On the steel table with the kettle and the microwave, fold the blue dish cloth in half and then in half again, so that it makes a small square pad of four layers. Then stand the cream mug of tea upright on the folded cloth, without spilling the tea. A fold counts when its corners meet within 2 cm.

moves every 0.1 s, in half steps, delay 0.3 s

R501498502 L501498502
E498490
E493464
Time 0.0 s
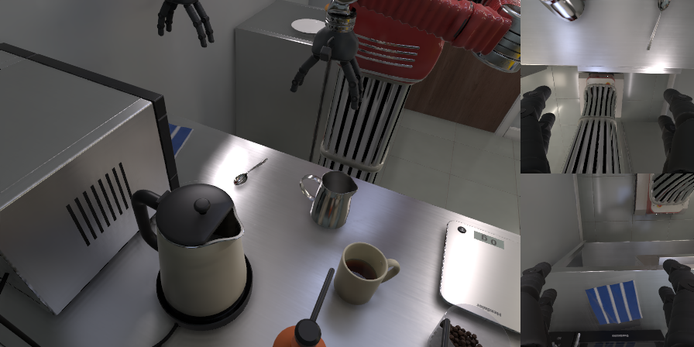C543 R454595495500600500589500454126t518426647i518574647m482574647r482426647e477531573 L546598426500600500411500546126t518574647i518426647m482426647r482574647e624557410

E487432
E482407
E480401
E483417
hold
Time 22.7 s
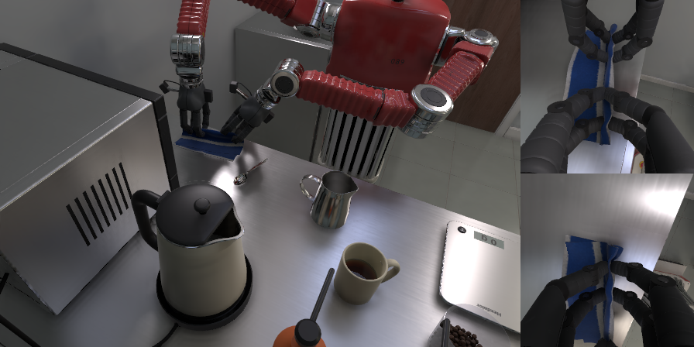C543 R463642445500600500523500597000t519496646i518511645m482508646r482493646e473560523 L488639439441580514522500598000t518502646i518493648m482492640r482507640e603603418

R497472480500504500500 L494472474
R495474478500504500500 L493474472
R495476478500506500500 L492480471
R498480478500508500500 L492486471
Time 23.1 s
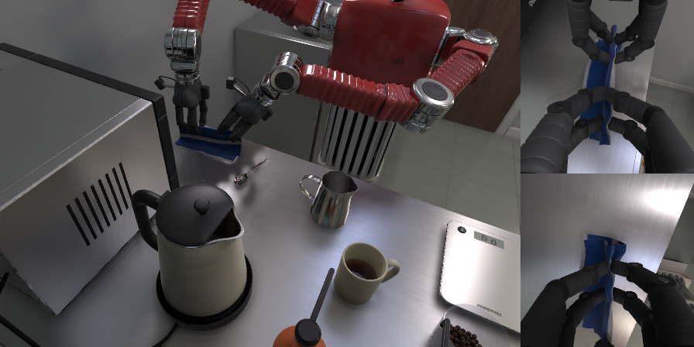C543 R462637440500600500524500597000t519496646i518511645m482508646r482493646e475558519 L486633433441580514522500597000t518502646i518493648m482492640r482507640e601600419

R498486481498508501500 L493492472
R499488486498508501500 L494494477
R498494494500506500500 L497496490
L500496497
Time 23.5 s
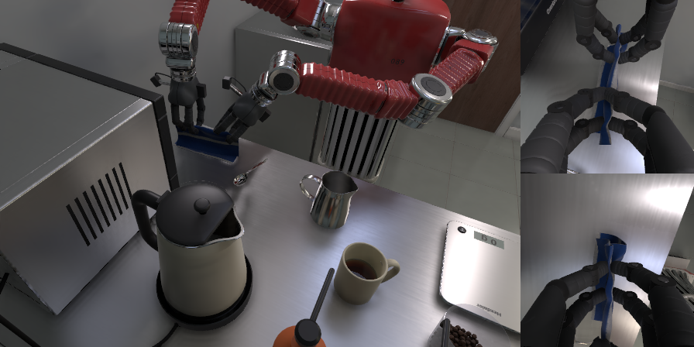C543 R461633435500600500529500596000t519496646i518511645m482508646r482493646e477557514 L484631427441580514522500598000t518502646i518493648m482492640r482507640e600598420

hold
R501496502
hold
hold
hold
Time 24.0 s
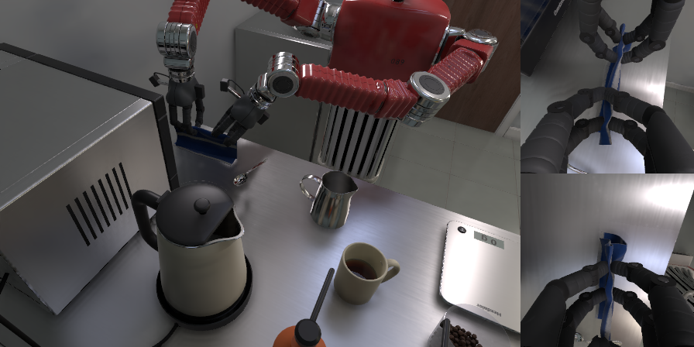C543 R461633434500600500532500595000t518496646i518511645m482508646r482493646e478557513 L484631425441580514522500598000t518502646i518493648m482492640r482507640e599598421

R500496503
hold
hold
R501496502
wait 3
R501498502 L500498503
R502508506 L501508507
R504520512 L503518513
R505524519 L504524517
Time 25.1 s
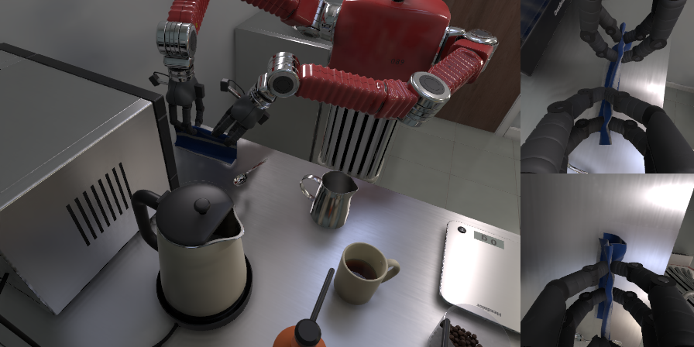C543 R461633435500600500532500595000t518496646i518511645m482508646r482493646e478557513 L484631425441580514522500598000t518502646i518493648m482492640r482507640e599598421

R505522522 L506522521
R504522525e487510523 L507522525
R506522523e487512523 L507520525e503520498
R506522526 L506520526e504524499
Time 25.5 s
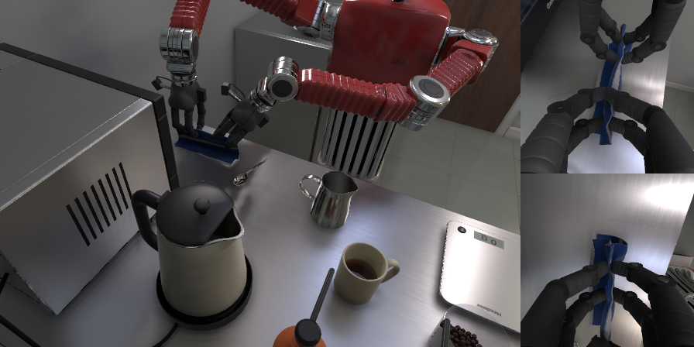C543 R461638438500600500532500595000t518496646i518511645m482508646r482493646e476558516 L484636428441580514522500598000t518502646i518493648m482492640r482507640e600601420

R506520526 L507520525e506522498
R506518526 L506518523e506514498
R507514522 L505516522
R504508515 L504508515
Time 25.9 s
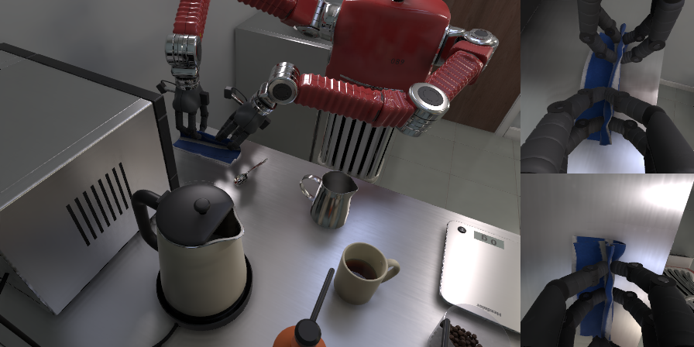C543 R462643443500600500532500595000t518496646i518511645m482508646r482493646e474560521 L486641433441580514522500598000t518502646i518493648m482492640r482507640e601605419

hold
hold
hold
hold
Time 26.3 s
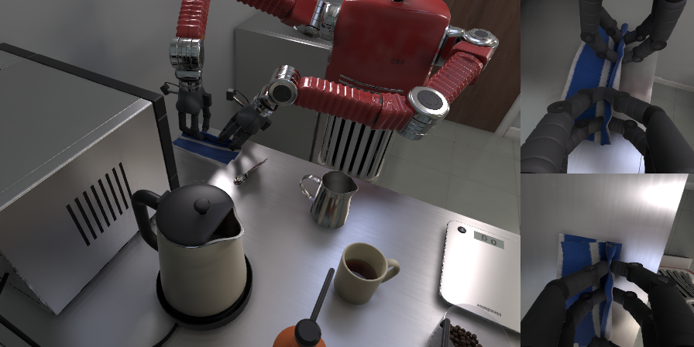C543 R463645446500600500532500595000t518496646i518511645m482508646r482493646e473560523 L486643436441580514522500598000t518502646i518493648m482492640r482507640e602606419

hold
L501498502
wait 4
Rt500532477i500456467m500457466r500543465 Lt500466475i500550458r500474483
R501496502t500518487i500469481m500471480r500529480 L501496502t500480486i500536474m500517492r500484492
Rt500491498i500499497m500501497r500498497 L501494502t500505497i500505493m500497502r500504502
Rt500473501i500520501m500523501r500476501 Lt500522500i500483498m500484506r500517506
R501496502t500471502i500526502m500527502r500472502 Lt500520501i500480500m500481506r500520506
Rt500480501m500523502r500476502 Lm500485504
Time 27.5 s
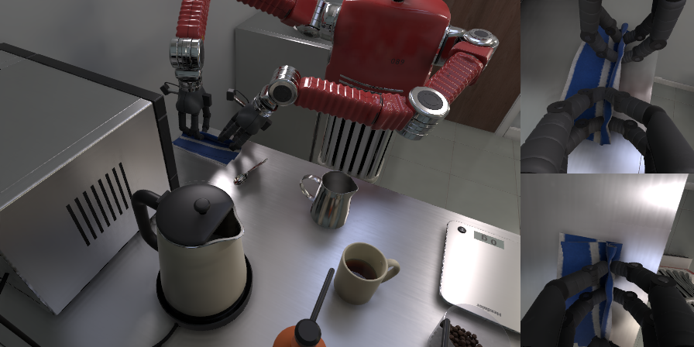C543 R463645446500600500532500595002t519491644i518509644m482509644r482492644e473560523 L486643436441580514522500598000t518507645i518494645m482491642r482508641e602606419

Rt500494500i500509500m500509500r500490500 Lm500494501r500506501
Ri500502500r500498500 Lt500502500m500499500
Rt500501500m500499500
R501496502
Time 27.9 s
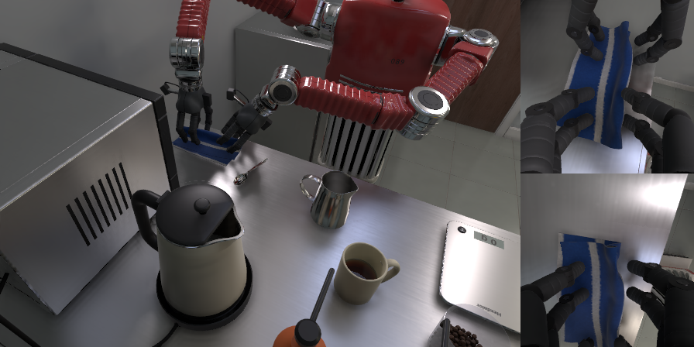C543 R463645446500600500532500595051t519466646i518534646m482534647r482466646e473560523 L486643436441580514522500598032t518525647i518476646m482474647r482526647e602606419

R501494502 L501496502
L501494502
R501494502
L501494502
R500490503 L501492502
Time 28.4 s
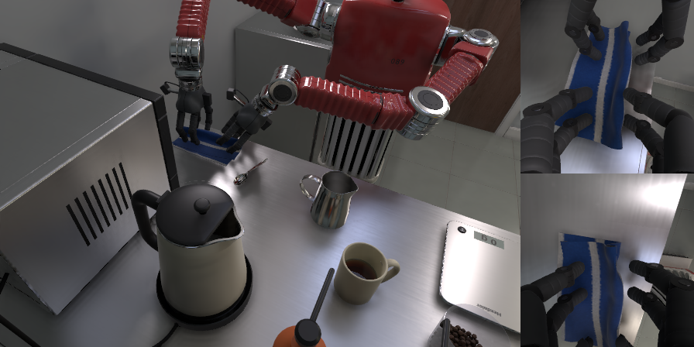C543 R463645446500600500532500595051t519467646i518534646m482533646r482467647e473560523 L486643436441580514522500598034t518526647i518475646m482474647r482526647e602606419

R502474506 L507480502
R503456507 L515466503
R505444509 L521458504
R505444509 L521458504
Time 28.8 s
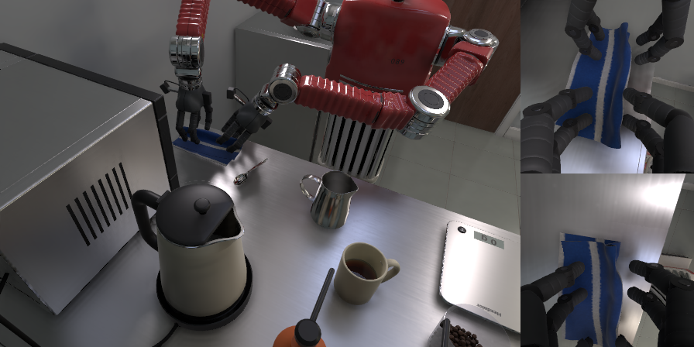C543 R463643446500600500532500595051t519467646i518533646m482533646r482467647e473559524 L487641436441580514522500598034t518526647i518475646m482474647r482526647e602605419

R505450509 L520458502
R503460507 L518458503
R504476505 L518462503
R501490502 L514472504
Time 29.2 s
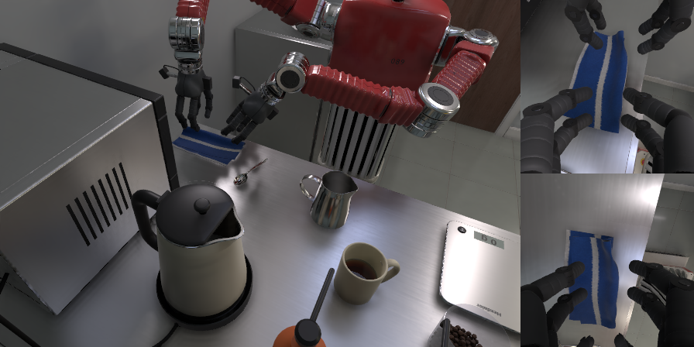C543 R464631448500600500532500595051t519467646i518533646m482533646r482467647e475555527 L491632436441580514522500598034t518526647i518475646m482474647r482526647e605601416

L507482502
hold
L501496502
hold
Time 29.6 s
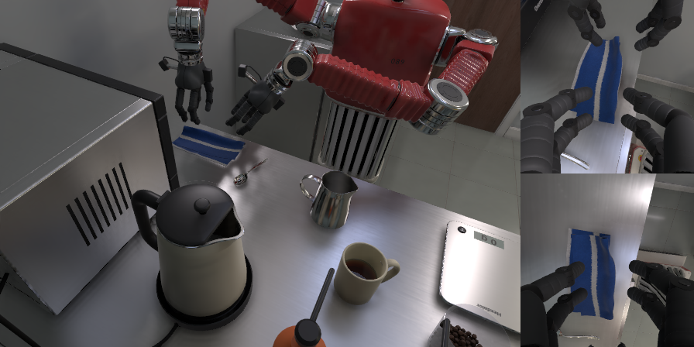C543 R464629448500600500532500595051t519467646i518533646m482533646r482467647e475554528 L494627437441580514522500598034t518526647i518475646m482474647r482526647e607598414

L499500498500502500500t500502500i500498500m500498500r500502500
L490512488502510499500t500505500i500495500m500496500r500505500
L478526476502516499500i500495500m500496500
L472534468502520499500
L471536467502522499500
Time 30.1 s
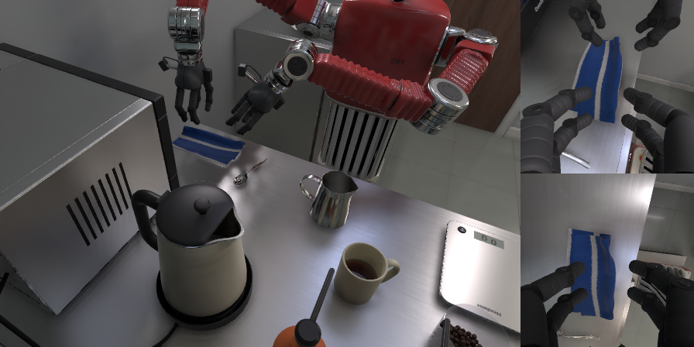C543 R464629448500600500532500595051t519467646i518533646m482533646r482467647e475554528 L492629435442580517527499596041t518529647i518472647m482472647r482529647e606599415

L475534472500520500500
L481532479500514500500
L490528488500508500500
L496522495
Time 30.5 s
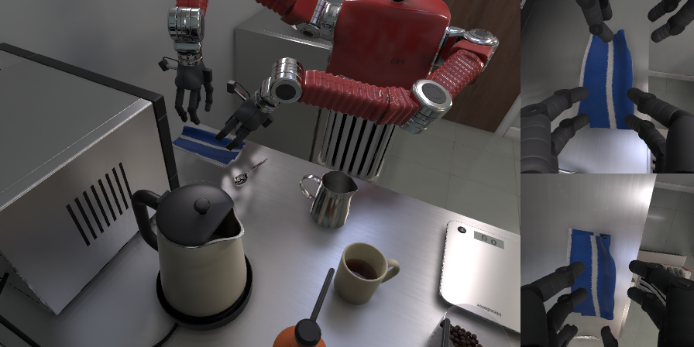C543 R464629448500600500532500595051t519467646i518533646m482533646r482467647e475554528 L487636429446580526540497592044t518530647i518470647m482470647r482531647e599602421

L499518498
L500518500
L501520502
L501518502
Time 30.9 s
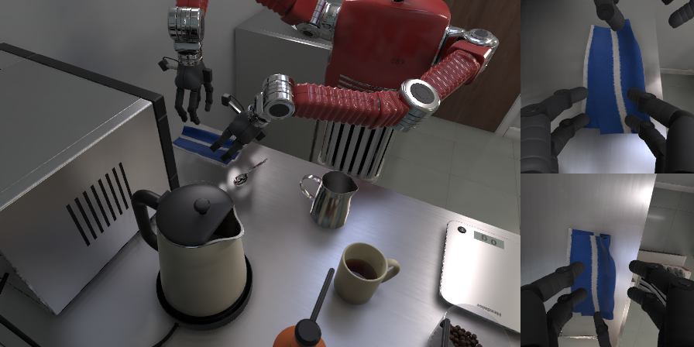C543 R464629448500600500532500595051t519467646i518533646m482533646r482467647e475554528 L485642427447580528543497590044t518530647i518470647m482470647r482531647e597604424

L501512502
hold
hold
Lm500499501r500489500
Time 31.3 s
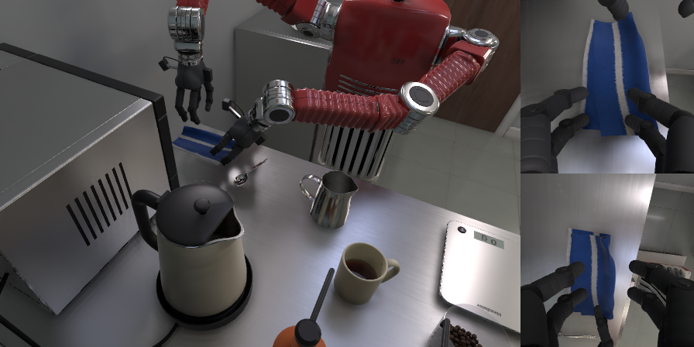C543 R464629448500600500532500595051t519467646i518533646m482533646r482467647e475554528 L485644427446580527543499590044t518530647i518470647m482470646r482531646e597606424

Lr500489501
Lr500491501
Lr500499502
Lr500501502
Lm500499501r500502502
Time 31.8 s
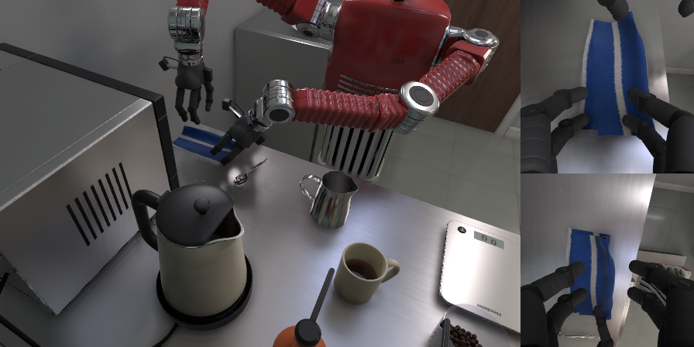C543 R464629448500600500532500595051t519467646i518533646m482533646r482467647e475554528 L485644427446580527543498590044t518530647i518470647m482469646r482525647e597606424

Lm500498501r500503501
hold
hold
L500508500502500499500
